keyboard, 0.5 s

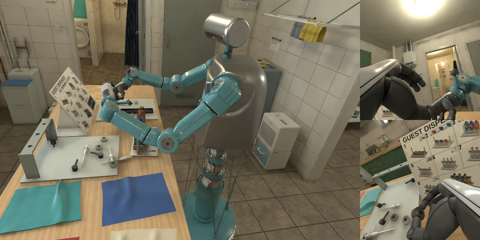R -322 566 1150, 18 44 -88, -95 30 -5, 10, tips 18 29 107, 18 63 108, 6 45 63. L -295 461 1052, 7 43 90, 56 73 -40, 40, tips 15 -19 124, 24 -75 125, 7 -74 125. Base. Camera 740, 4 49 87, 100 -8 0

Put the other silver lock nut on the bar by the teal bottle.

R> d10 r26 s18 k17 e5 l7 x10
